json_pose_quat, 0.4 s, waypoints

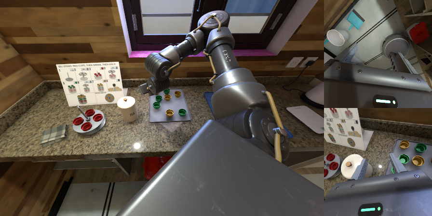R 563 -339 207, 77 -13 -62, -17 -98 0, 64. L 338 458 241, 0 0 -100, 0 -100 0, 110. Base. Head -43 47. Camera 109 -55 602, 50 -47 -73, -68 -73 0
{"right": {"position": [0.563, -0.339, 0.207], "rotation": [0.037, 0.898, -0.079, 0.432], "gripper": 0.064}, "left": {"position": [0.338, 0.458, 0.241], "rotation": [0.000, 1.000, 0.000, 0.000], "gripper": 0.110}, "base": [0.000, 0.000, 0.000], "head": [-0.752, 0.819]}

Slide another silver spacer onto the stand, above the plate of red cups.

{"right": {"position": [0.500, -0.478, 0.176], "rotation": [0.070, 0.890, -0.149, 0.425]}, "left": {"position": [0.338, 0.459, 0.241]}, "head": [-0.750, 0.820]}
